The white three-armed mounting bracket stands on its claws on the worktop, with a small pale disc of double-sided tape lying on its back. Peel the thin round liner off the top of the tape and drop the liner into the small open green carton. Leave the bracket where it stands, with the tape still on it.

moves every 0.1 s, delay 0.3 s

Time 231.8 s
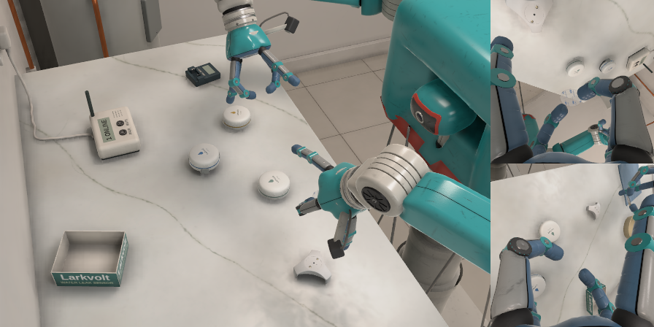C544 R508657451528577442424480438030t500477611i592500612m500521611r408500612e511645546 L529667399469575558414503450022t500517611i585500616m500483611r415500617e603628322

R500506493496512485500 L492499505506512514500
R499506493496512485500 L492500505506512514500
R500506492496511485500 L493501505506512515500
R501505491496511486500 L493501504506511515500
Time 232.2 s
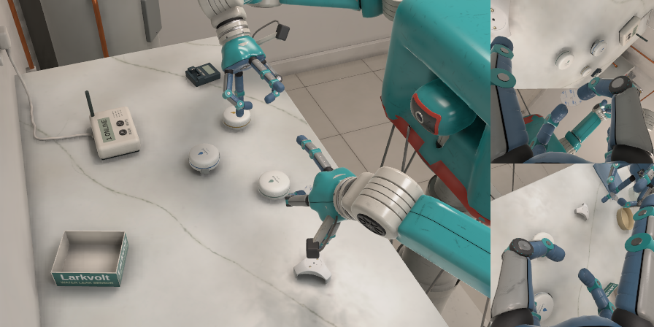C544 R507660448533566432412496453027t500479611i592500612m500520611r408500612e512651547 L525666401466562570407487466022t500517611i585500616m500483611r415500617e603636321

R502505490496512486500 L494501505505511515500
R502506490496512485500 L494501505504510516500
R502506490497510484500 L494502505502507517500
R502506489497509484500 L495502504500505518500
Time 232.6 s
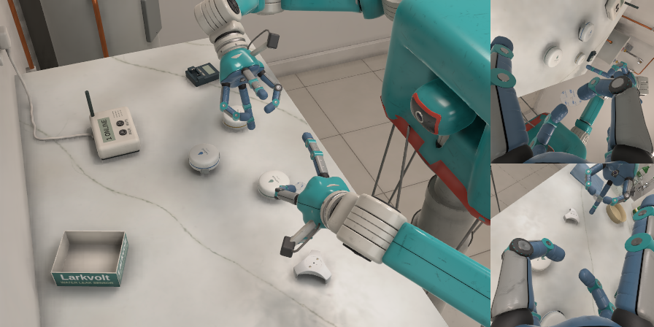C544 R506663444534554423406514468028t500479611i592500612m500521611r408500612e513657549 L522667403467548581407470480022t500517611i585500616m500483611r415500617e601648321

R502505488498507483500 L496502504499504519500
R503505488499505482500 L497503505500504519500
R503505487499504481500 L497503505500504519500
R504506487499504481500 L497504504500504519500
